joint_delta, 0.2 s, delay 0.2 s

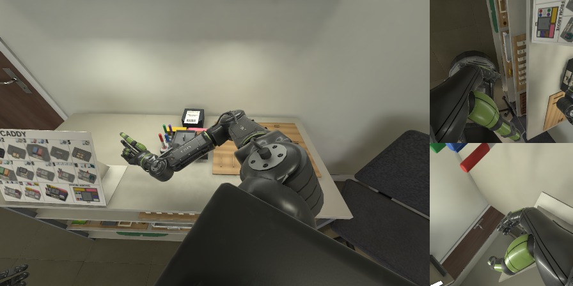R joints 53 50 -87 107 -33 -63 -79, 587 -236 192, 86 1 51, 51 -10 -85, 50, tips 15 14 124, 23 80 125, 7 80 126, -10 40 66, -21 39 60. L joints 56 51 -51 93 110 -87 93, 436 145 220, -43 -88 -19, -28 -8 96, 96, tips 15 12 123, 21 -106 124, 4 -106 125, -13 -107 122, -28 -104 102. Torso joints 451. Base. Head -58 47. Camera 66 -67 620, 36 -58 -73, -85 -53 0

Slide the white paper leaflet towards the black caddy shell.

R569503398509463562294501t500500500i500500500r500500500l500500500 L500500500500500500500500t500500500i500500500m500500500 B500500500
